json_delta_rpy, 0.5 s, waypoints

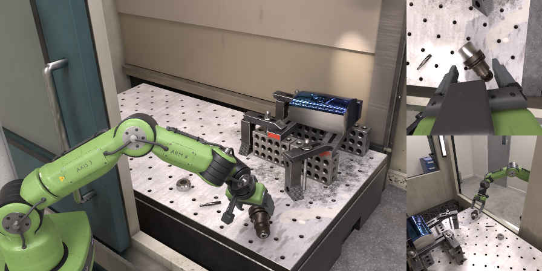R 590 121 79, 32 43 -84, 86 -51 7, 81. Camera 409 -822 838, 5 87 -48, 99 -9 -6

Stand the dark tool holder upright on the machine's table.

{"arm": {"position": {"x": 10.0, "y": -4.8, "z": -8.3}, "rotation": {"roll": -1.6, "pitch": -5.4, "yaw": 25.7}}}
